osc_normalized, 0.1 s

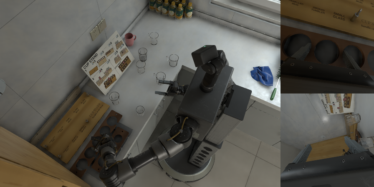R 343 -83 196, 90 39 20, 12 21 -97, 110. L 576 403 31, 64 -3 -77, -5 -100 0, 101. Base. Camera 54 621 1468, 26 -42 -87, -89 -46 -5

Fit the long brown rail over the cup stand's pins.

[0.000, 0.000, 0.000, 0.000, 0.000, 0.000, -1.00, 0.011, -0.007, 0.073, -0.001, 0.004, 0.013, -0.65, 0.000, 0.000, 0.000]
